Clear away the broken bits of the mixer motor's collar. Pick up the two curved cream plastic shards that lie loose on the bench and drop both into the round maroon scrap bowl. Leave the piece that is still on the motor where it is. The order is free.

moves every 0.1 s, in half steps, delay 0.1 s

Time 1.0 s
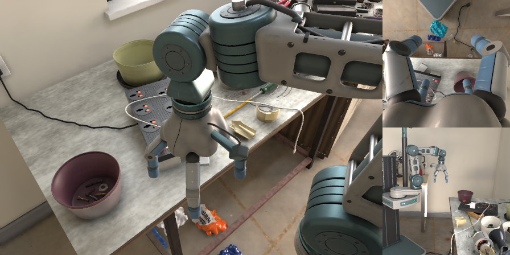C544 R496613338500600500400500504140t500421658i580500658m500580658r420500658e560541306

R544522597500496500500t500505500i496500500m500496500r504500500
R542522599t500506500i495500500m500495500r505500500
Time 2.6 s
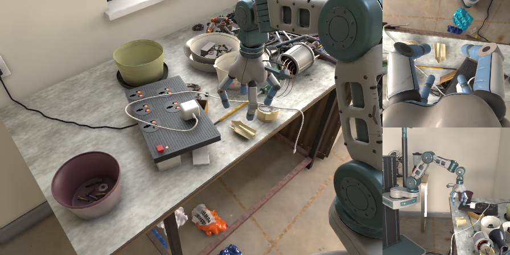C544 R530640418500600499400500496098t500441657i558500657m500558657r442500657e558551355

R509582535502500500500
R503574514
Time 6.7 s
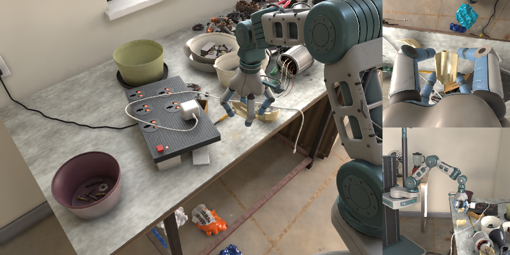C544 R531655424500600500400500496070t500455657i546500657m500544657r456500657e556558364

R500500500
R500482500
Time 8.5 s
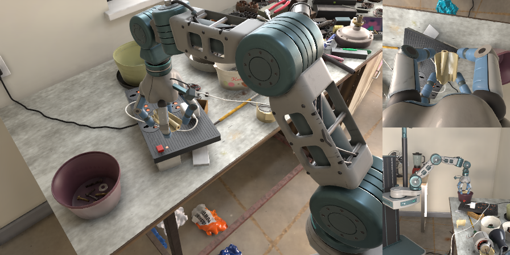C544 R472633392500600500400500496070t500455657i546500657m500544657r456500657e527558346

R404500447500500502500
R404498447502500504500
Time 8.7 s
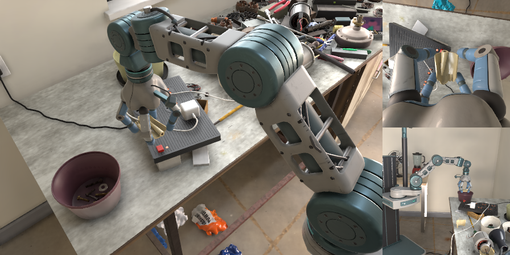C544 R461633387500600500400500496070t500455657i546500657m500544657r456500657e520561344

R406500447505500508500
R406502447505500510500
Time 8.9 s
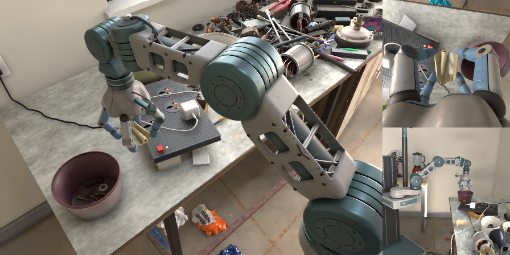C544 R451633381499600501400499496070t500455657i546500657m500544657r456500657e514564341

R404506447505500510500
R404510449505500510500
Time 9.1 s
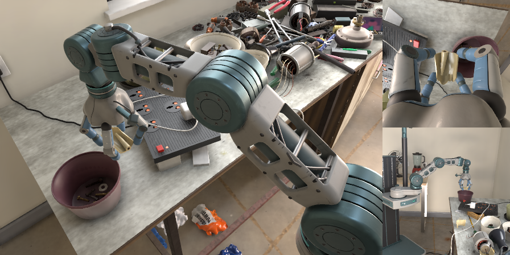C544 R441634376496600502400496496070t500455657i546500657m500544657r456500657e508568338

R408516449505498510500
R420524458505498510500
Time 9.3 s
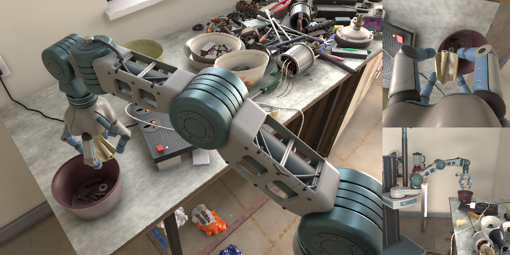C544 R431635370493600504400493496070t500455657i546500657m500544657r456500657e501573335

R440534471503500508500
R463532485502500506500
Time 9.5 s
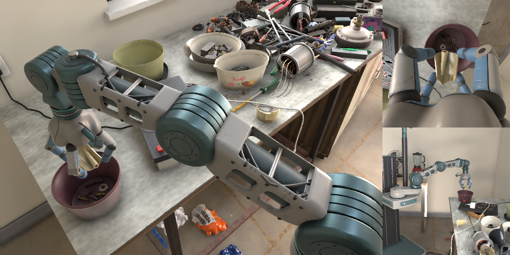C544 R423638366490599505401490495070t500455657i546500657m500544657r456500657e496579332

R484516495
R496502498
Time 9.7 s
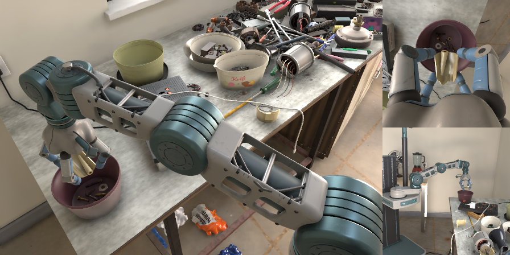C544 R420641365489599506401489495070t500455657i546500657m500544657r456500657e493583331

hold
hold
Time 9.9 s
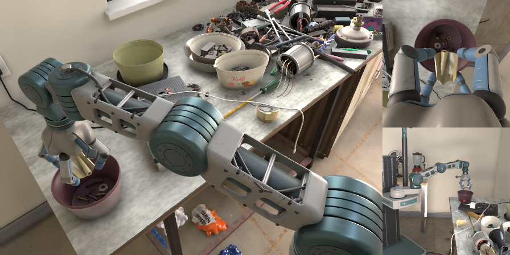C544 R420641365488599506401489495070t500455657i546500657m500544657r456500657e493583331

R498522502
R494548502
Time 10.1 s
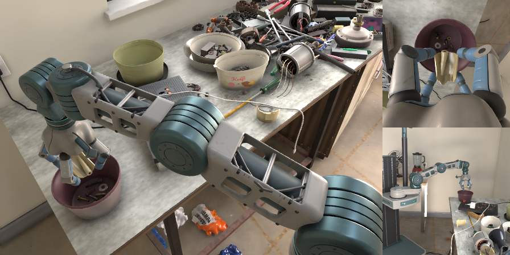C544 R420641365488599506401488495070t500455657i546500657m500544657r456500657e493583331

R494568502
R496572502498500498500
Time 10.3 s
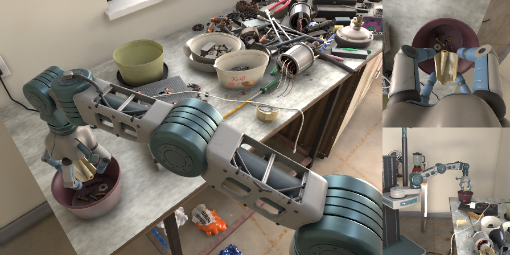C544 R419648365488599506401489495070t500455657i546500657m500544657r456500657e493584331

R498558502
R500544502500500498500i498500500m501499500
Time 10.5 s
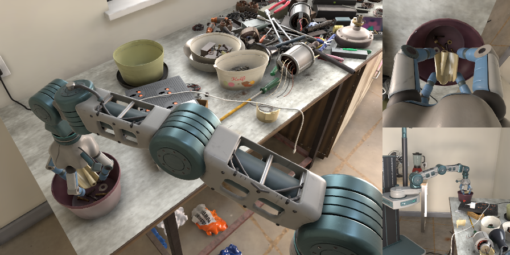C544 R419655365489599505401490495070t500455657i546500657m500544657r456500657e492587332

R500522498t500501500i499500500m500499500
R500506498500500500500t500499500i501500500m500501500r499500500
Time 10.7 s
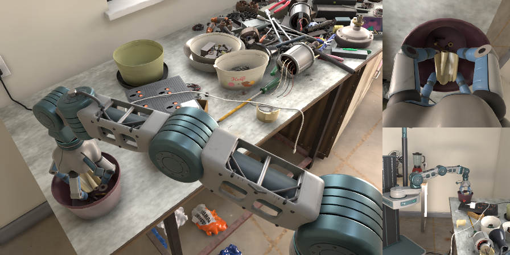C544 R419659365490599505401490495070t500455657i546500657m500544657r456500657e491589332

R500500500t500497500i503500500m500504500r496500500
Rt500494500i505500500m500506500r494500500
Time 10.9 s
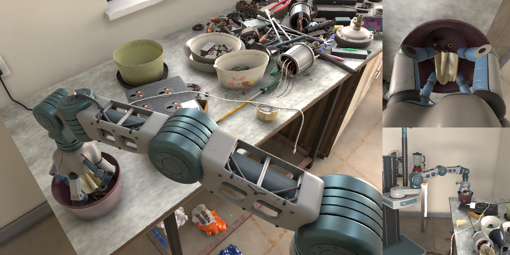C544 R419659365490599505401490495071t500454658i547500657m500544657r455500657e491590332

Rt500491500i510500500m500509500r491500500
Ri506500500m500508500
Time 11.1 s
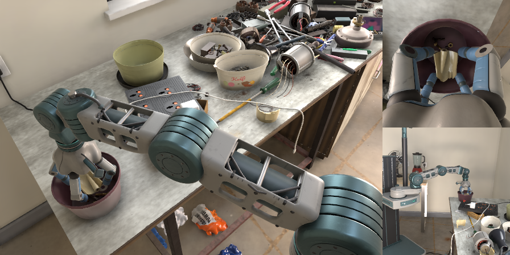C544 R419659365490599505401490495079t500450658i550500657m500548657r452500657e491590332

Rt500497500r495500500
Rm500503501
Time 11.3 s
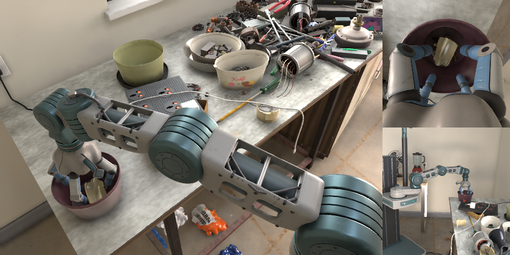C544 R419659365490599505401490495089t500445658i555500657m500553657r447500657e491590332

hold
hold
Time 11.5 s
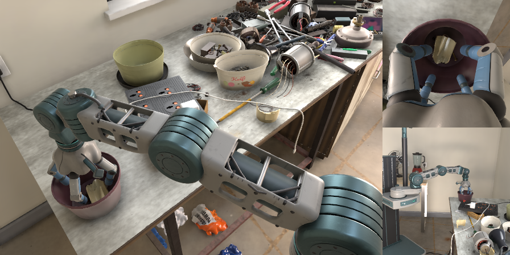C544 R419659365490599505401490495090t500445658i555500657m500555657r446500657e491590332

hold
R500468500
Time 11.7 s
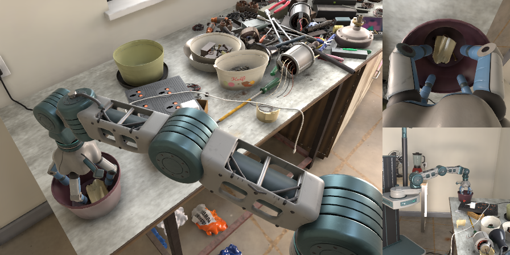C544 R419659365490599505401490495091t500445658i555500657m500555658r446500657e491590332

R502434502502500502500
R508406505502500504500
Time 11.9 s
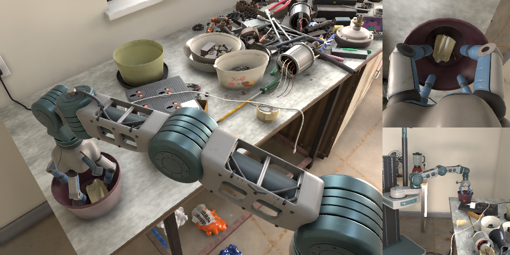C544 R419655365490599505401490495091t500445658i555500657m500555658r446500657e491589332

R521400510
R548416526500500498500
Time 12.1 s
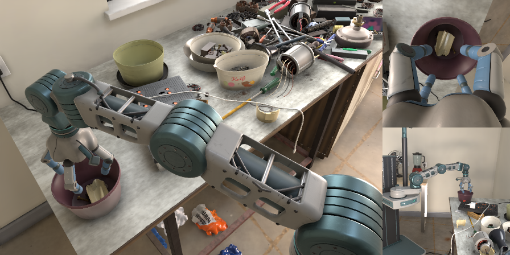C544 R420645366488599506401488495091t500445658i555500657m500555658r446500657e493585331

R575440538497500492500
R594464549495502490500
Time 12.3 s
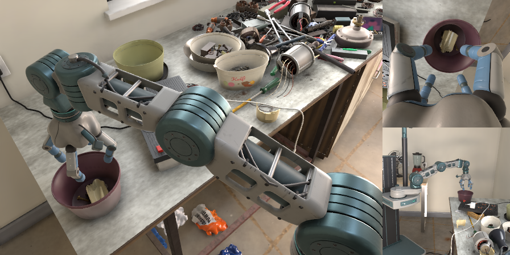C544 R426637369489599506401489495091t500445658i555500657m500555658r446500657e496579332

R600484552495502488500t500501500i499500500m500499500r501500500
R602494550493502489500t500502500i496500500m500496500r504500500
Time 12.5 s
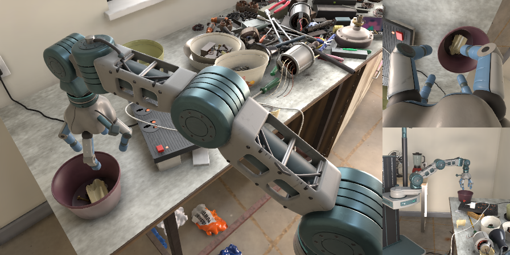C544 R436634374493600505400493496091t500445658i555500657m500555658r446500657e502572335

R600498548493502490500t500504500
R600498548493502492500t500503500
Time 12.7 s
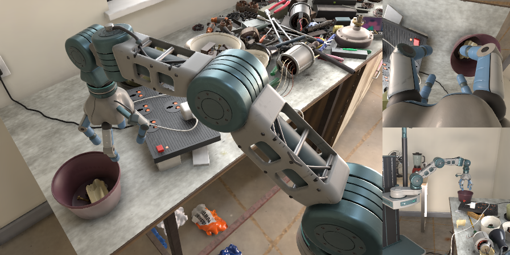C544 R446634380496600503400496497087t500447658i553500657m500553658r447500657e508568339

R600496548495502492500t500504500i497500500m500496500r503500500
R602498550i496500500m500496500r504500500
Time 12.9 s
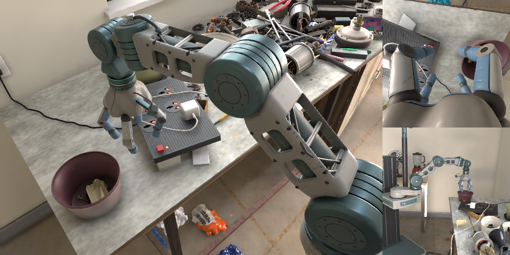C544 R457634385498600501400498497084t500449658i551500657m500552658r449500657e515564342

R602500552500502498500t500504500i496500500m500495500r504500500
R603498554500504500500m500496499
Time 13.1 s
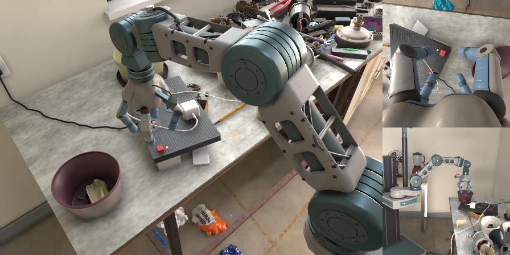C544 R467633390500600500400500497079t500451658i549500657m500549658r451500657e521560344

R603496556t500504500i496500500m500496500r504500500
R603498554500504498500m500496499e553482516
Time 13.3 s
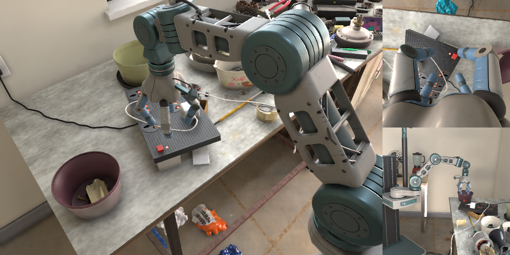C544 R478633396499600500400499499074t500453658i547500657m500547657r453500657e529557346

R602500552500504498500t500503500i496500500m500497500r503500500e549484514
R600502550t500503499i497500499m500496499r503500499
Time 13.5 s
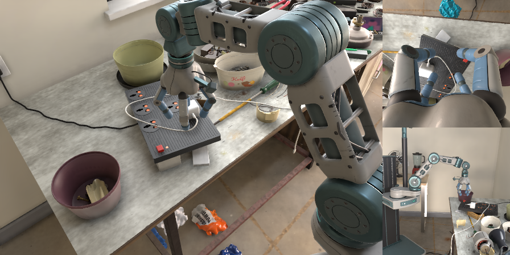C544 R489633401500600500400500500070t500455658i545500657m500544657r455500657e535555348

R604504552500504500500t500501500i499500500m500500501r501500500
R604504552500504500500m500500501r501500500
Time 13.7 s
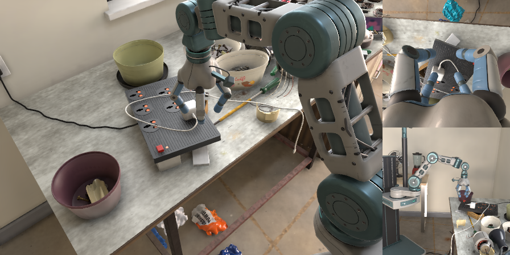C544 R499633407500600500400500501067t500457657i543500657m500543657r457500657e540553350

R602504552
R602502552500502498500
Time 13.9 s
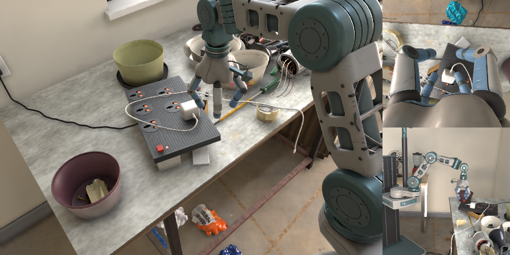C544 R510634412500600500400500502068t500456658i544500657m500543658r457500657e546552352

R602502552500504498500
R602500550500504500500m500500499
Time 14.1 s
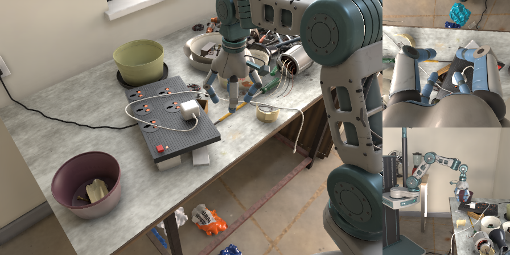C544 R521634418500600500400500503068t500456658i544500657m500543658r457500657e552552354

R604504550
R604516552500502500500
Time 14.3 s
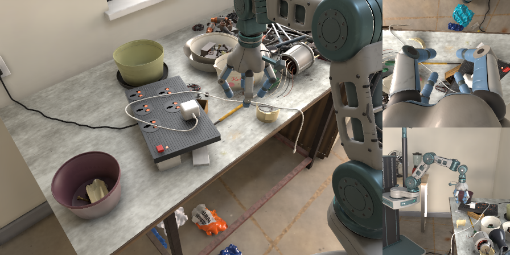C544 R531634423500600500400500504068t500456658i544500657m500543658r457500657e557553357

R596532551
R582554544
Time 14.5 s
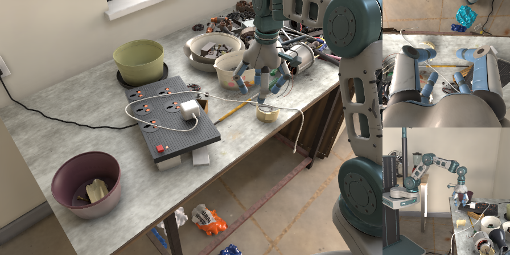C544 R542636428500600500400500505068t500456658i544500657m500543657r457500657e562554361

R563572533502502500500
R535574517
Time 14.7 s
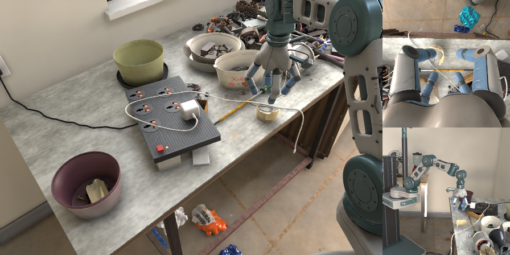C544 R550643433500600499400500505068t500456658i544500657m500543657r457500657e566556365

R512564505
R502538500
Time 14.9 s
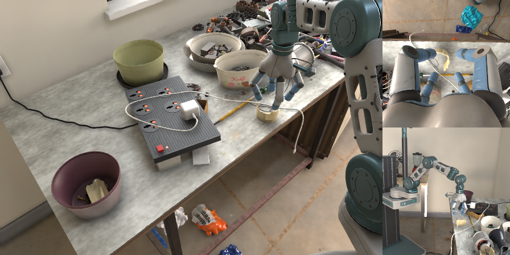C544 R553651434500600500400500505068t500456658i544500657m500543657r457500657e568559368

R500514500
hold
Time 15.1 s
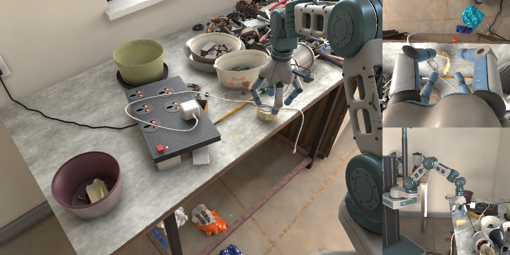C544 R553654434500600500400500505068t500456658i544500657m500543657r457500657e568560369

hold
hold
R496522498500504500500
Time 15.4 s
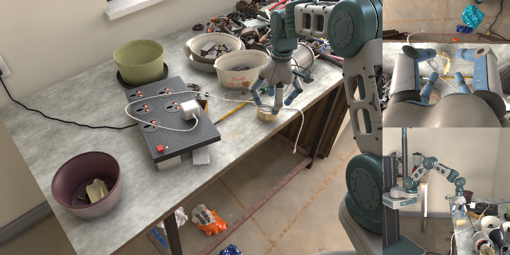C544 R553654434500600500400500506068t500456658i544500657m500543657r457500657e568560369

R492546497500506500500
R492566497500506500500
